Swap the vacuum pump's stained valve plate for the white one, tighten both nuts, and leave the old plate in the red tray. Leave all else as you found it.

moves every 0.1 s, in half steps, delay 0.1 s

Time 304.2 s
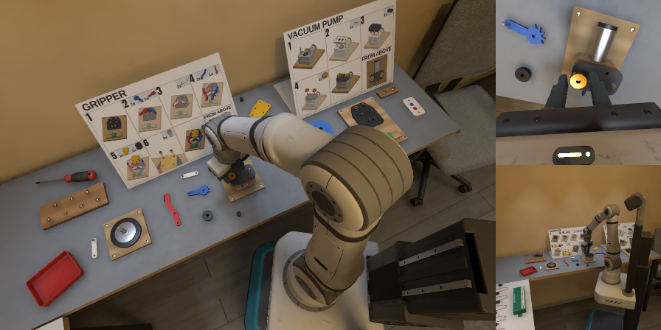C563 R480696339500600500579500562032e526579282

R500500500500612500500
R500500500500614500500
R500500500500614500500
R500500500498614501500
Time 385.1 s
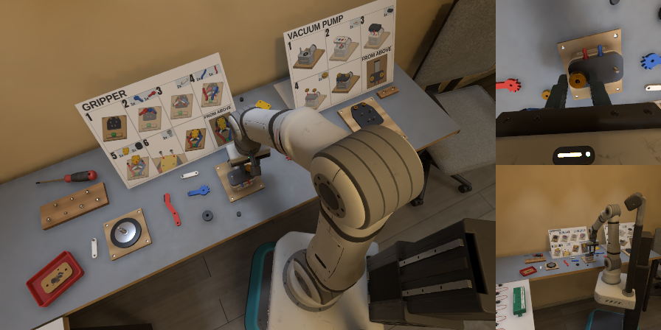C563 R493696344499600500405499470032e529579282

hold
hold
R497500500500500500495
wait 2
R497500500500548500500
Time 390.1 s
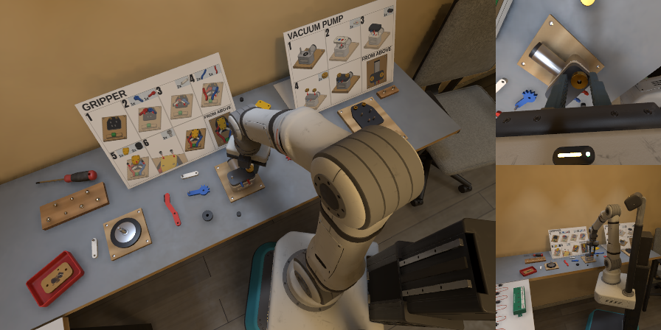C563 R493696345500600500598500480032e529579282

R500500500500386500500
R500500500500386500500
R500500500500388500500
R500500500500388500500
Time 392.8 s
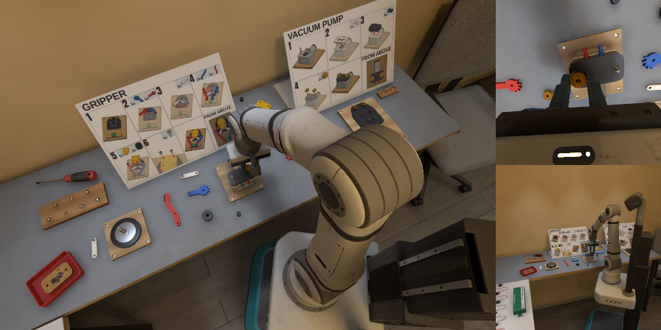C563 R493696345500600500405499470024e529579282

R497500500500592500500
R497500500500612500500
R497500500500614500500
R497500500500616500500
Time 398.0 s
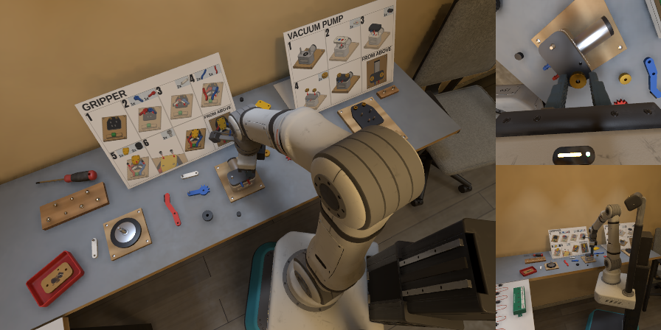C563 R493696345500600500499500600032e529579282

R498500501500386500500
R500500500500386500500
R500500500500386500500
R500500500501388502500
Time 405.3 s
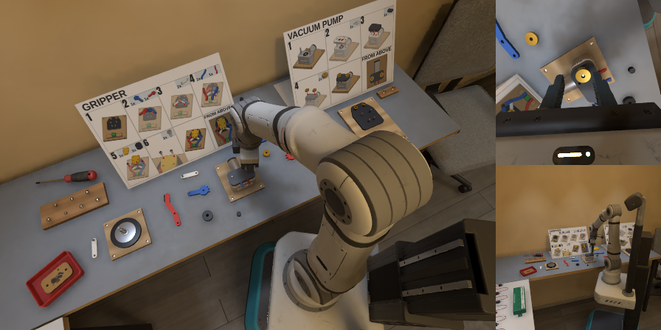C563 R494691346499600500500500400042e530579280

R531496549502422499500
R531500549502418499500
R530504547500418500500
R528512549500418500500
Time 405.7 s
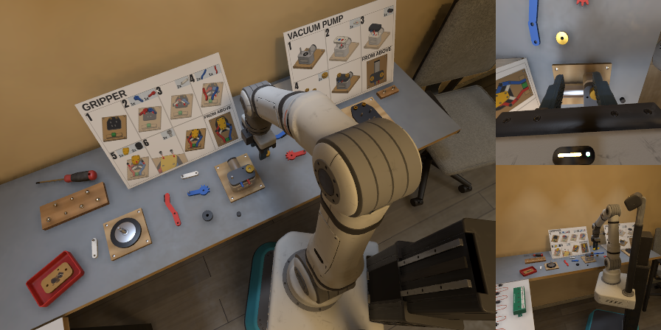C563 R501690358500600500554500416042e529579286

R524526542502418499500
R518540531502418499500
R513548521500424500500
R508552514500430500500
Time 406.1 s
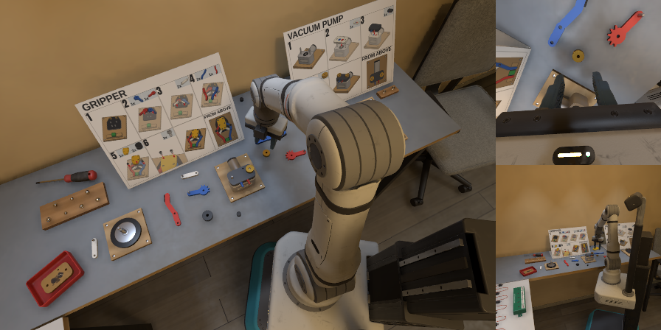C563 R506695367500600500592500462042e528581295

R503544508502452499500
R501532502502476499500
R502518499
R500506500500498500500
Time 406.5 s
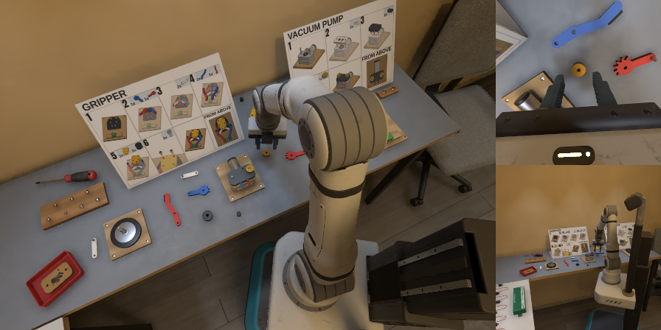C563 R507705369501600500600499497042e526584302

hold
hold
R502512499500500500496
R502526499
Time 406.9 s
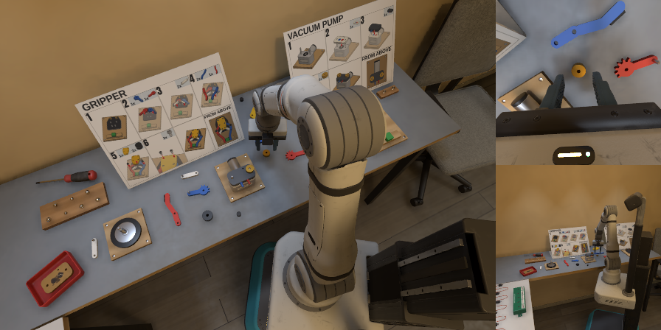C563 R507705369501600500600499498042e526584303

R502534499
R499534498
R499528498
R500522500
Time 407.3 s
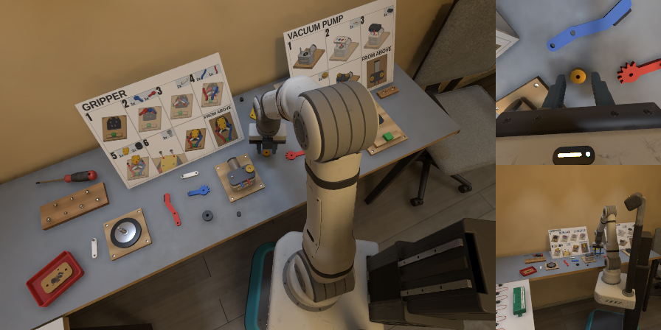C563 R507712368501600500600499498038e525586307

hold
R500502500
R500500500
R500500500500500500477
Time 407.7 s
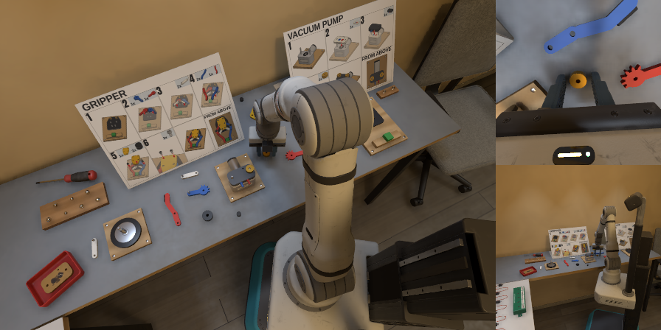C563 R507715368501600500600499498038e524587309

hold
hold
hold
hold
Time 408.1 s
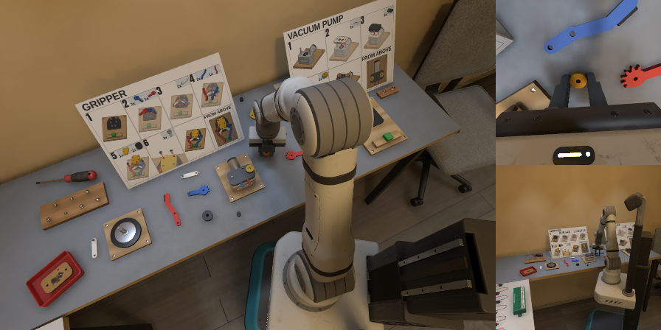C563 R507715368501600500600499498024e524587309

hold
R500492500
R500480500
R500470500
R500470500
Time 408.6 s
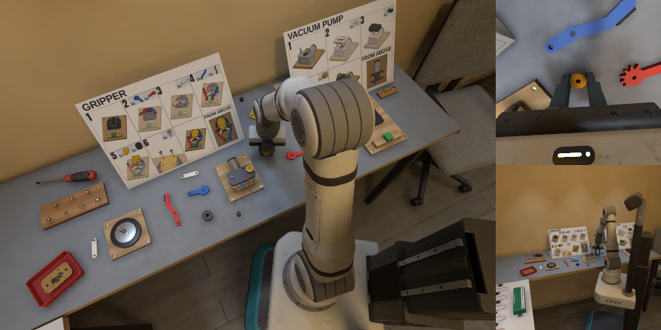C563 R507713368501600500600499498024e525586308

R500480500
R500490500
hold
hold
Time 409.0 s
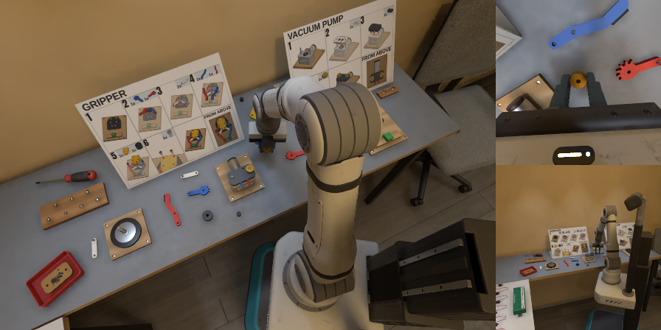C563 R507708368501600500600499498024e525585305

hold
R500484500500496500500
R499466498500486500500
R494446492501462502500
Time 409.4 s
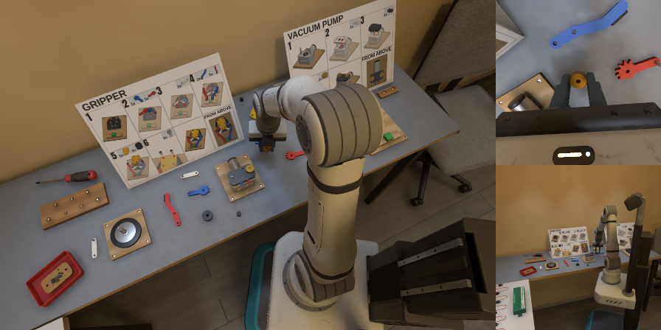C563 R507706368501600500600499500024e526584304

R488434487500440500500
R478434477500424500500
R470442465500418500500
R461456454500416500500
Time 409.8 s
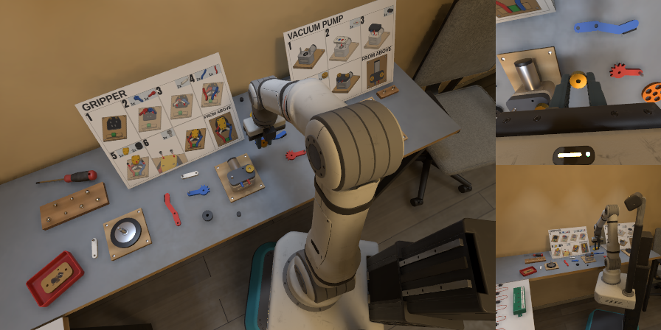C563 R504695366500600500592500538024e528581294

R454470447500416500500
R450486445498416501500
R449494444498418501500
R449498441500418500500
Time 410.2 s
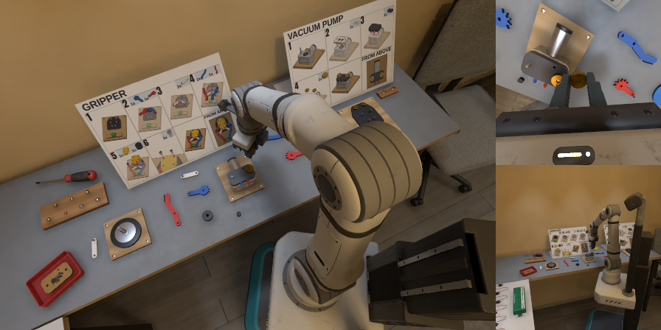C563 R493688353500600500546500589024e529579284

R449498441500420500500
R453504446498436501500
R458510454498456501500
R472516469500478500500
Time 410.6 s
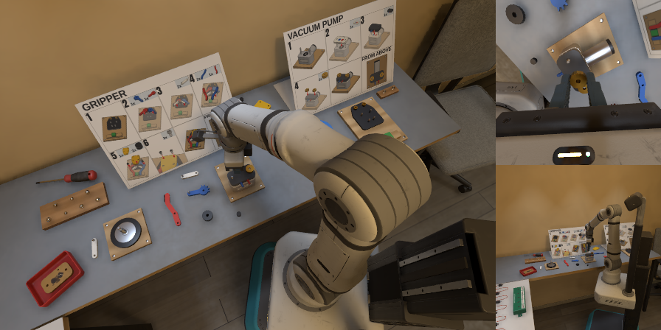C563 R483688341500600500496500600024e529578279

R487520485500492500500
R495514496
hold
hold
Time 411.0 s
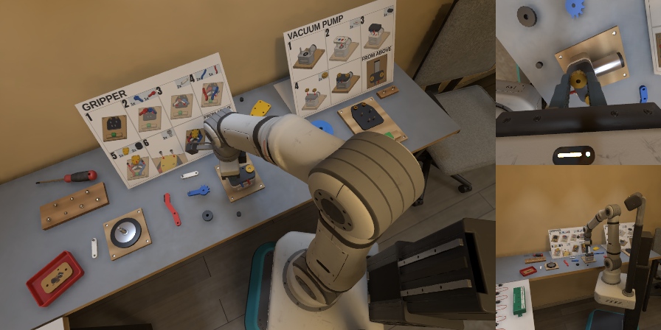C563 R480691338500600500489500599024e528579279

hold
hold
R501502502
R500506503
R500510503
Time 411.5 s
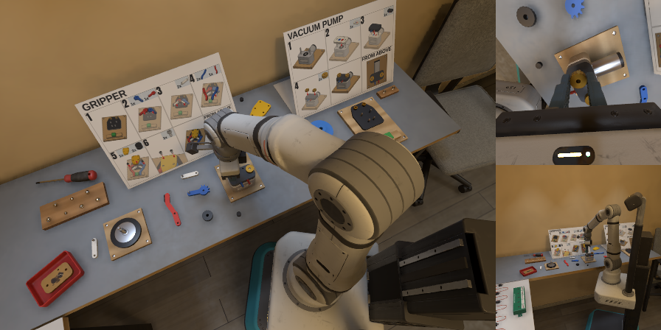C563 R480692338500600500489500599024e528579279

R498510501
R500510500
R500508500
R500508500
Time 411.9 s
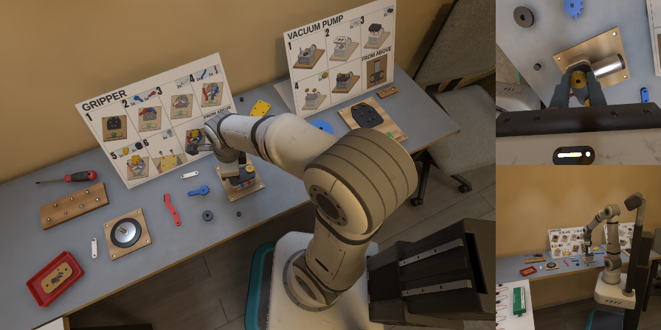C563 R480694339500600500489500599024e527579281

R500506500
R500506500
R500504500
R500504500
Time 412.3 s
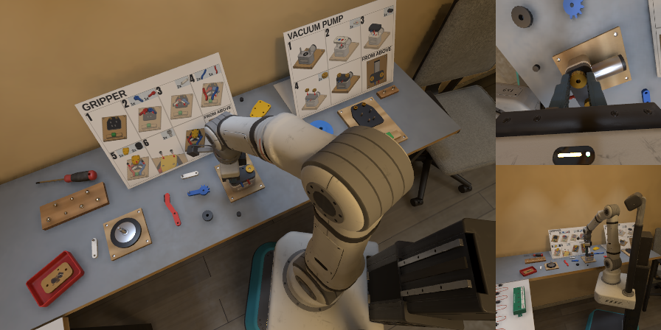C563 R480695339500600500489500599024e526579282

R500506500
hold
hold
R500500500
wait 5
R500500500500544500500
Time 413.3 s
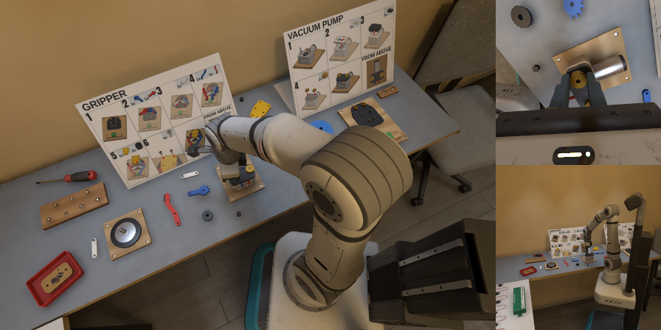C563 R480696339500600500489500599024e526579282

R500500500500588500500
R500500500500606500500
R498500501500606500500
R498500501500606500500
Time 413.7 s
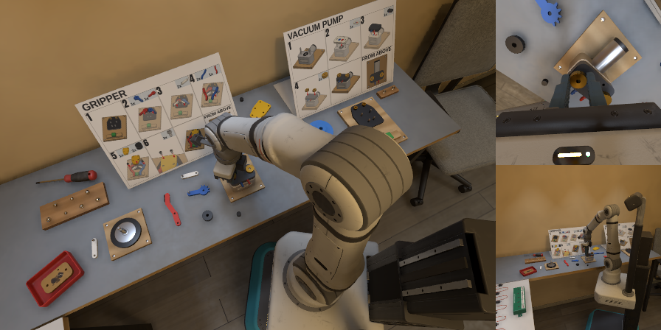C563 R480696339500600500539500592024e526579282

R498500501500606500500
R498500501500606500500
R498500501500606500500
R498500501500606500500
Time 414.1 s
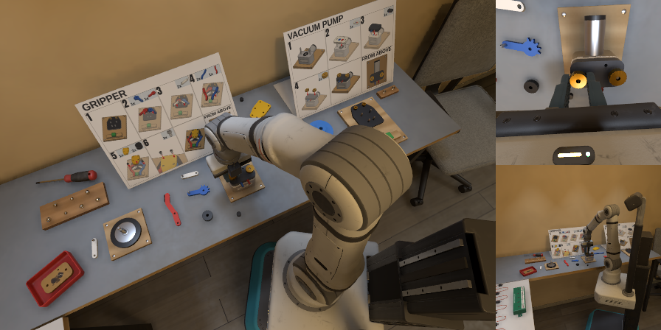C563 R480696338501600500593500538024e526579282

R500500503500606500500
R500500503500606500500
R500500503500608500500
R500498503500608500500
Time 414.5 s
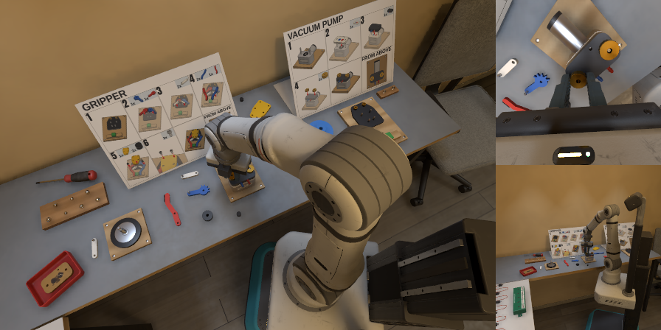C563 R480696338500600499592500462024e526579282

R500498503500606500500
R500498503500606500500
R500498503500606500500
R500498503500606500500
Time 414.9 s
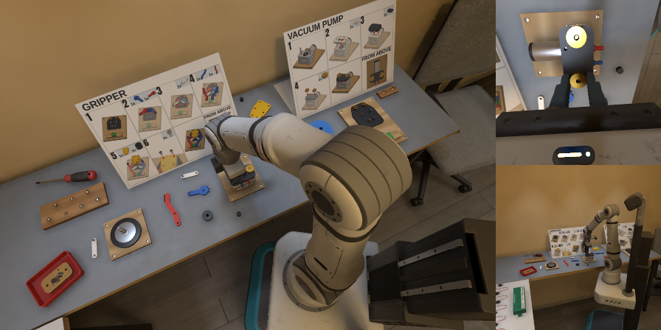C563 R480696338500600499538500407024e526579282

R500498503500606500500
R500498503500606500500
R500498503500600500514
R500498503500564500508
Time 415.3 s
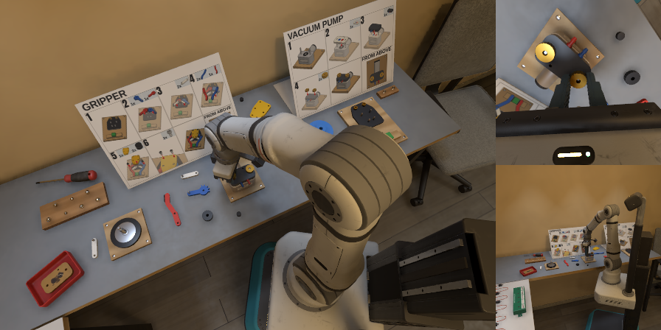C563 R480696338499600500461500408024e526579282

hold
hold
R502500499500492500500
R502500499500454500500
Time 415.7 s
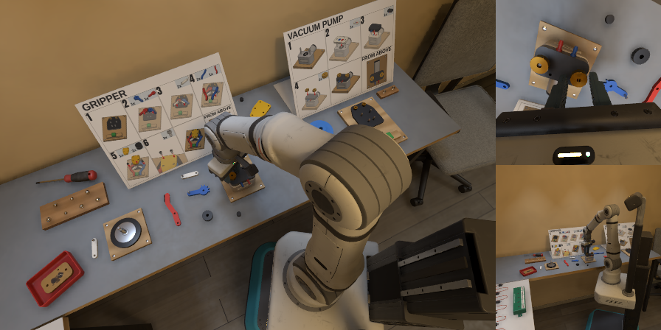C563 R480696339499600500437500422032e526579282

R500500500500412500500
R500500500500390500500
R500500500500386500500
R502500499500386500500
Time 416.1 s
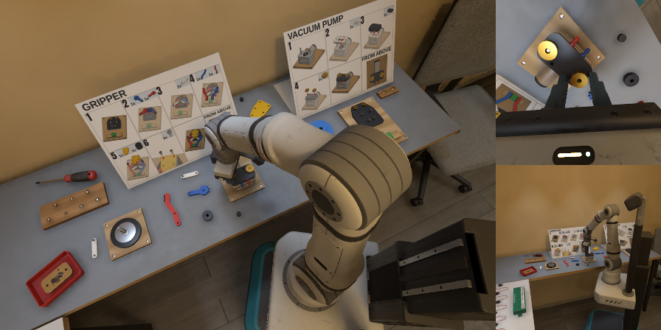C563 R480696339499600500486500401032e526579282

R500500500500386500500
R500500500500386500500
R500500500500388500500
R500500497500388500500
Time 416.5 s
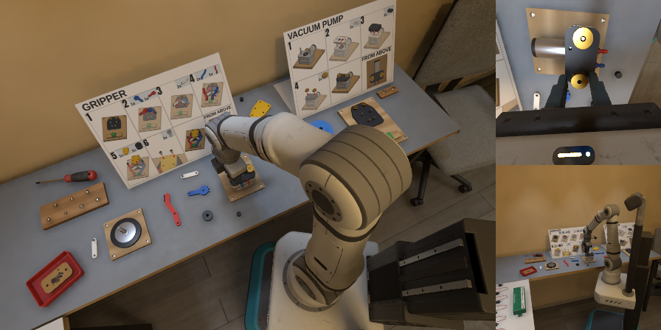C563 R480696339500600500564500424032e526579282

R499500498500386500500
R500500500500386500500
R501500502500386500500
R500500500500386500500
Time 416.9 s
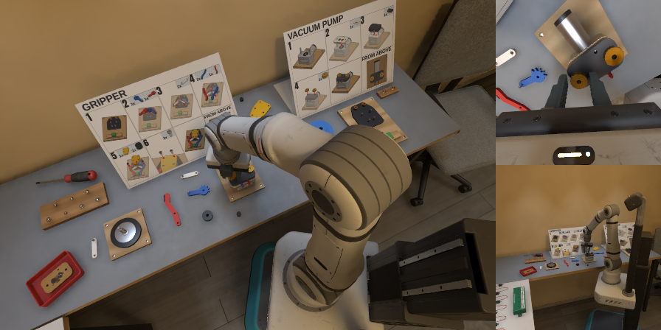C563 R480696339500600500600500496032e526579282

R500500500500388500500
R500500500500388500500
R500498500500386500500
R500498500500386500500
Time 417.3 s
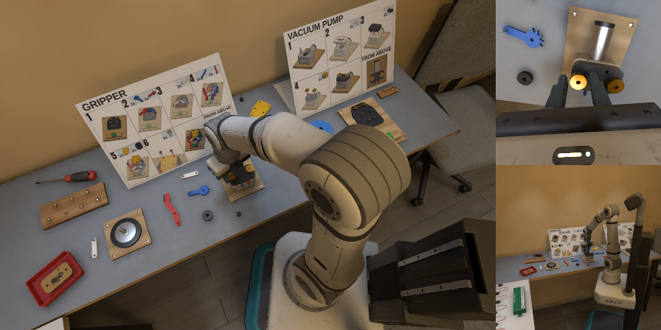C563 R480696339500600500570500572032e526579282

R500500500501386502500
R500500500501386502500
R502500499502388499500
R500500500502388499500
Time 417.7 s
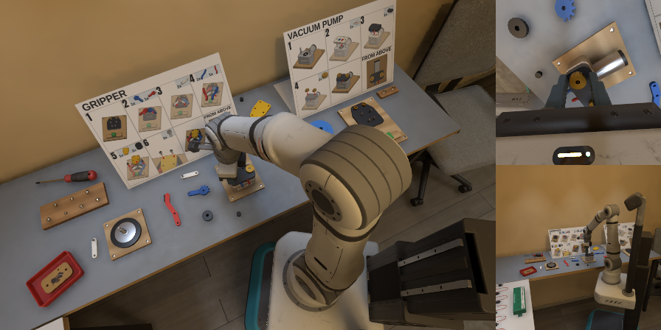C563 R480696339499600500493500600032e526579282

R500500500500386500500
R500500500500386500500
R500500500500386500500
R500500500500386500500
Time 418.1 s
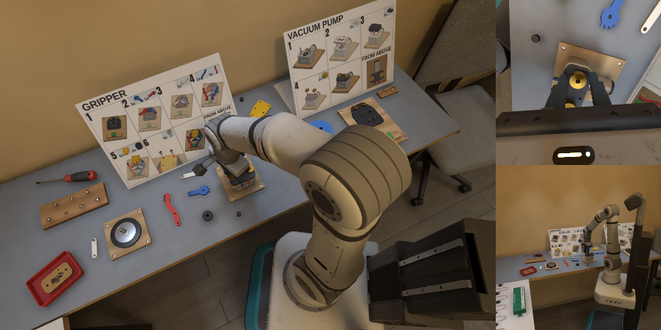C563 R480696339500600500421500562032e526579282

R500500500500388500500
R500498500500388500500
R500498500500394500500
R501500502500432500500
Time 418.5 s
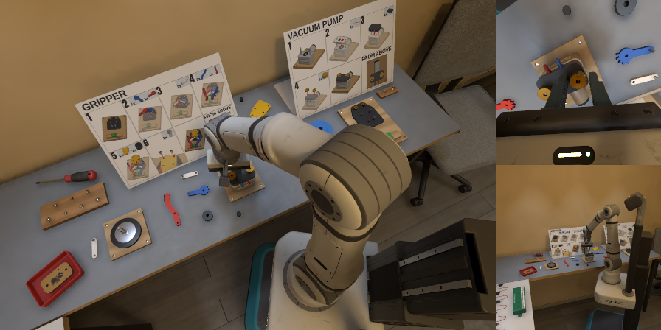C563 R480696338500600500401500483032e526579282

hold
R500500500
R500498500500500500489
hold
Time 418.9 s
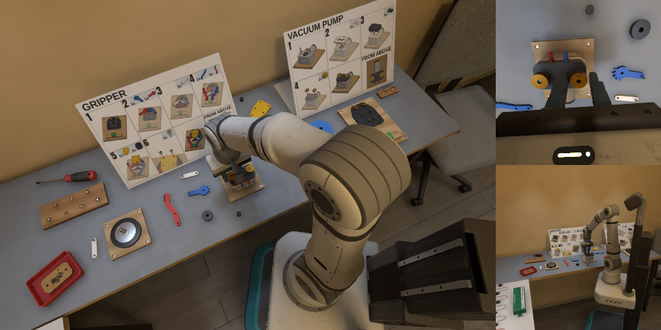C563 R480696338500600500411500455032e526579282

R500500500
hold
R500500500498500501494
hold
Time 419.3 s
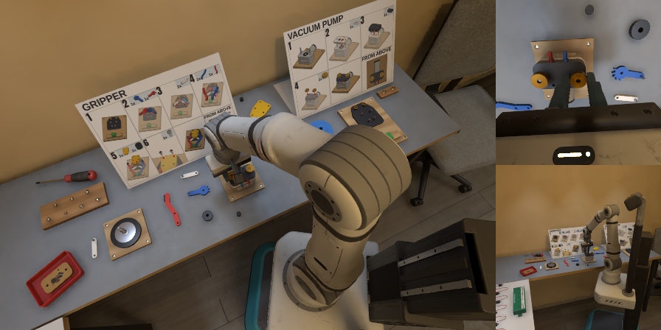C563 R480696338500600500411500455025e526579282

hold
hold
R500500500500548500500
R500500500500594500500
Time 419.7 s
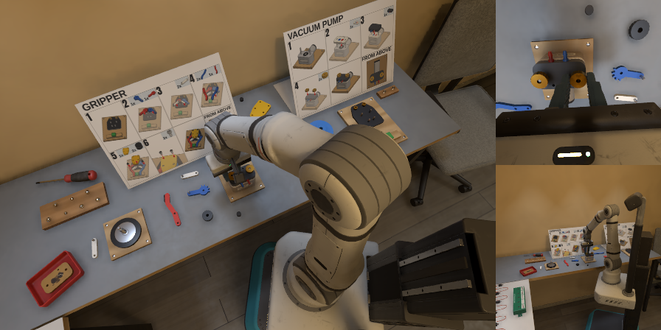C563 R480696338500600499409499458024e526579282

R500500500500612500500
R500500500500612500500
R500500500500614500500
R500500500500614500500
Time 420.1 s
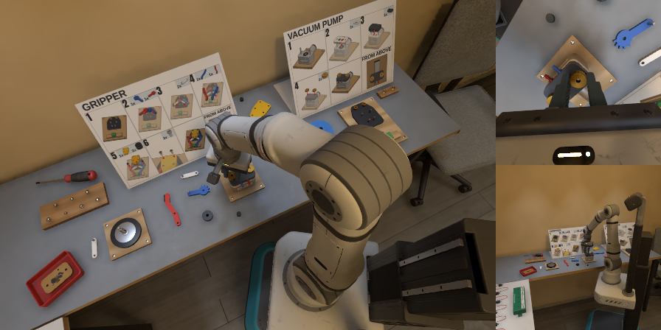C563 R480696339499600500407499537024e526579282

R499500498500612500500
R499500498500612500500
R497500500500614500500
R497500500500614500500
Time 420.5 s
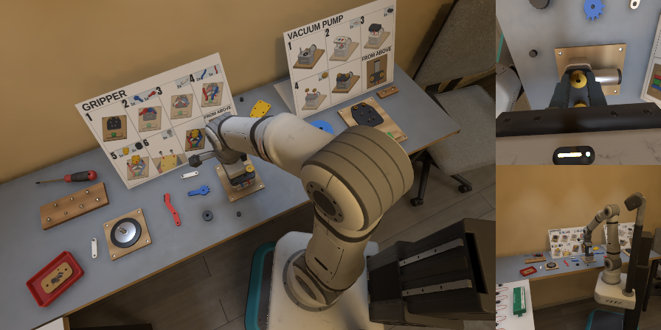C563 R480696339500600501465499594024e526579282

R498500501500614500500
R498500501500614500500
R498500501500614500500
R498500501500614500500
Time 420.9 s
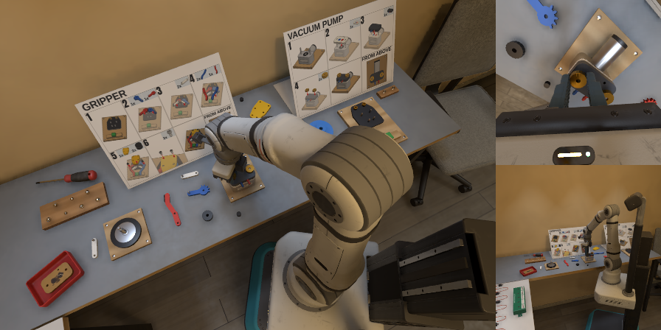C563 R480696339500600500547499588024e526579282

R497500502500614500500
R498500504500612500500
R498500504500612500500
R498500504501614502500
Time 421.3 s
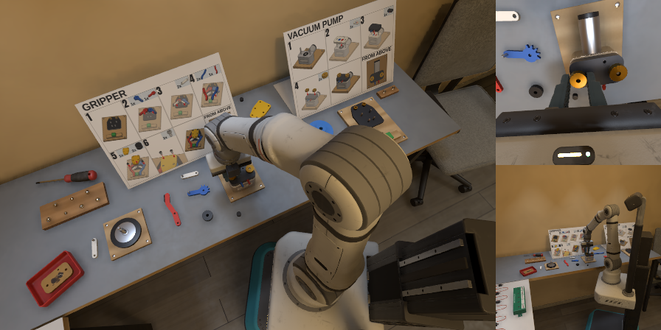C563 R480696338501600500597499525024e526579282

R500500503501614502500
R500500503500614500500
R500500503500614500500
R500500503500614500500
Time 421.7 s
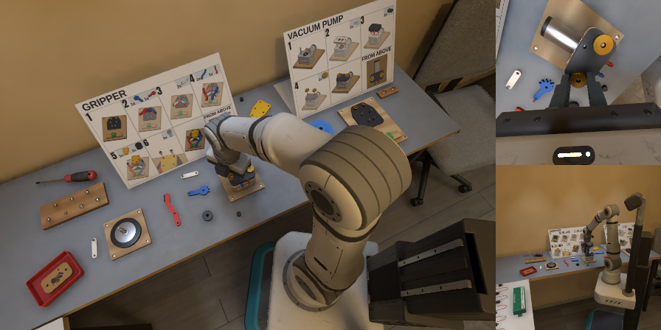C563 R480696338500600499583499444024e526579282

R501500502502614499500
R501500502502614499500
R501500502500612500500
R501500502500614500500
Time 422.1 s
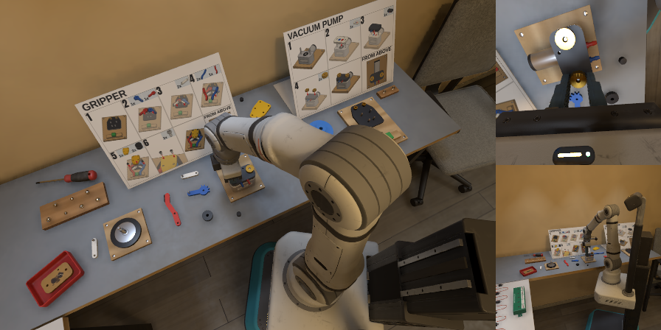C563 R480696338500600499514499401024e526579282

R501500502500614500500
R500500500500606500515
R500500500500566500508
R502498499500524500500
